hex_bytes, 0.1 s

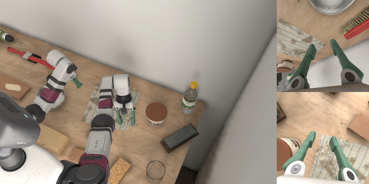R -34 1147 647, 9 91 -41, -97 17 17, 44. L -285 1088 835, 18 96 20, -66 -2 75, 44. Camera 1213, 1 81 58, 100 -2 0

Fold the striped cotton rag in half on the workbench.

7E280B83E8008008008F98128008438008008008F3
